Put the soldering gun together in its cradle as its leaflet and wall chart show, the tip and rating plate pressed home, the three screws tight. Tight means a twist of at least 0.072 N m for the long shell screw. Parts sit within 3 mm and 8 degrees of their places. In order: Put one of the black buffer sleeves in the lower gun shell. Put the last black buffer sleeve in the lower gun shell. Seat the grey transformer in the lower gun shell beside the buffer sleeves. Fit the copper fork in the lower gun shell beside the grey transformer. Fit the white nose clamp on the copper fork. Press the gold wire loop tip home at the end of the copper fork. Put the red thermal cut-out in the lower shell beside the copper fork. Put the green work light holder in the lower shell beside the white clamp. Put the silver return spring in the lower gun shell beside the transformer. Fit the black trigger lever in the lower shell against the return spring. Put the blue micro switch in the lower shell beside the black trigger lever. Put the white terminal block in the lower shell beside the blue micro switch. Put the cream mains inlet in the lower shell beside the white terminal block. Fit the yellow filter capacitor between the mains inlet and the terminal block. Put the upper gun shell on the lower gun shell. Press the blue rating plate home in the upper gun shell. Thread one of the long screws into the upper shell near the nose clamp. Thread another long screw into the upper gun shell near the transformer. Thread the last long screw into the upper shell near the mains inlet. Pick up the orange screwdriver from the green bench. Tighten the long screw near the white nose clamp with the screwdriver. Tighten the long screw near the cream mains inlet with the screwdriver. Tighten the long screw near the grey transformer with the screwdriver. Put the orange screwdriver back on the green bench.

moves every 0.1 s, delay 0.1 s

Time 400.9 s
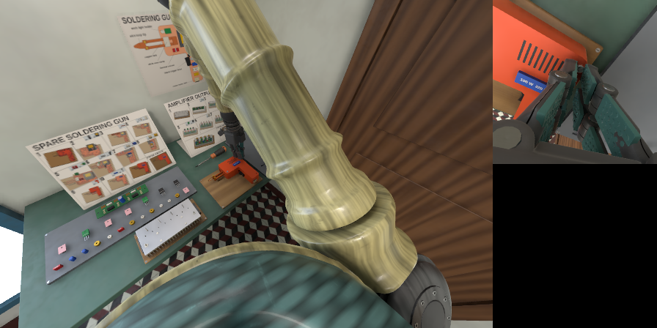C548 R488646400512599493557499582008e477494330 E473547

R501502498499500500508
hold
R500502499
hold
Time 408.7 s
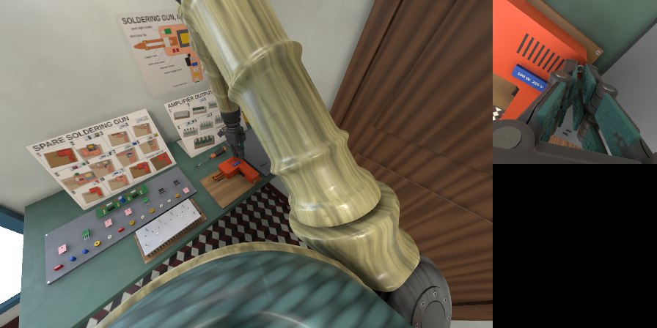C548 R488646400511599493552500586008e480493332 E473547

hold
hold
R501502498500500499514
R501502498500500499508
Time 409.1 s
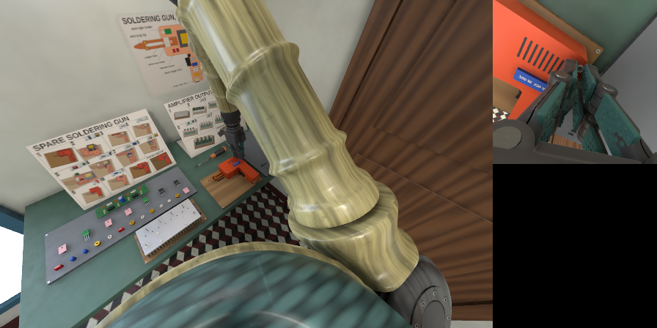C548 R488646400512599493552500585008e480493332 E473547

hold
hold
R501502501499492499500
R502502503499479499500
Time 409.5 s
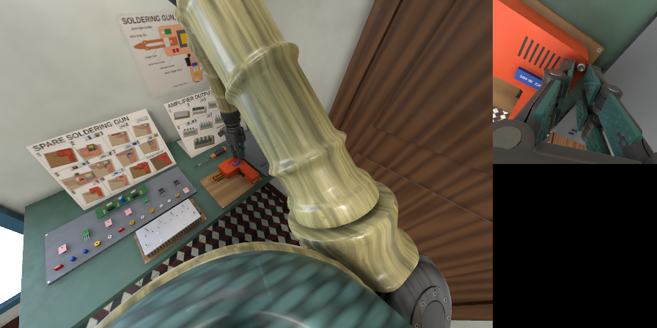C548 R488646400512599493548500588015e480493332 E473547

R502502504500464500500e517494507
R502502506500452500500e525491509
R501502507499446500500e528492511
R499502508499445500500e530492512
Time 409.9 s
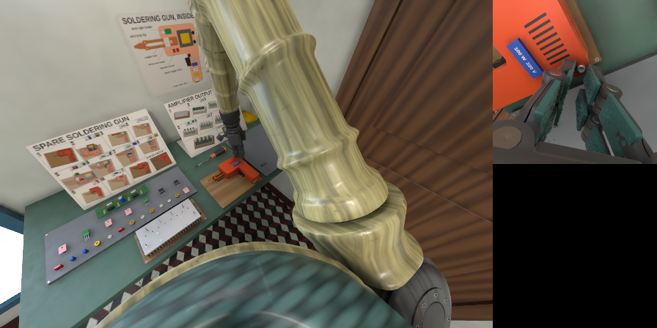C548 R488646403514599502484501599015e490489336 E473547

R497502507500444500500e532492512
R496501507500444500500e535493513
R495501505500444500500e539495515
R493502504500444501500
